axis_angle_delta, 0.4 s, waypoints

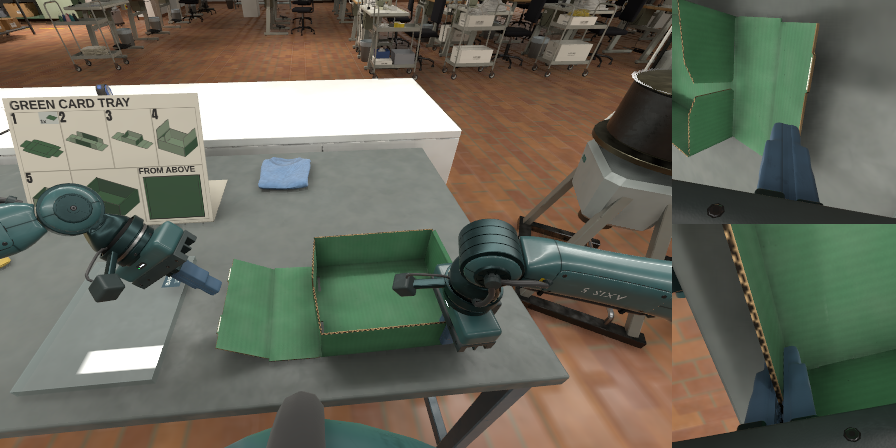R 341 -210 40, 7 -4 -100, 100 1 7, 2. L 433 164 95, -1 -61 -79, 10 79 -61, 0. Base. Head -6 41. Camera 112 -8 494, 75 -7 -66, -10 -100 0

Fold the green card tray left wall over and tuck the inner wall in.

right position: 0.0 0.0 -0.5; rotation: 0.50 0.80 0.32 0.4; gripper: 0.0
left position: 0.1 2.0 -3.8; rotation: -0.69 0.35 0.63 9.0
base: 0.0 0.0 0.0
